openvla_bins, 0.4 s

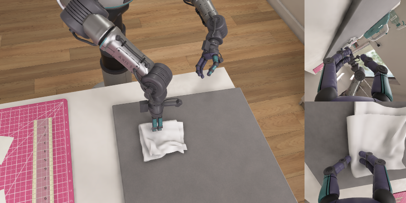R 8 64 731, -1 67 74, 20 73 -65, 14, tips 0 -13 96, 8 12 97, -8 12 97. L 163 -86 791, -29 91 -30, 64 -5 -77, 18, tips 0 15 96, 8 -14 97, -8 -14 97. Camera 1510, 3 -58 -82

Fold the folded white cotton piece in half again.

128 126 131 122 129 127 0 128 130 128 128 124 128 128 124 128 128 128 128 128 128 128 55 128 128 128 128 128 128 128 128 128
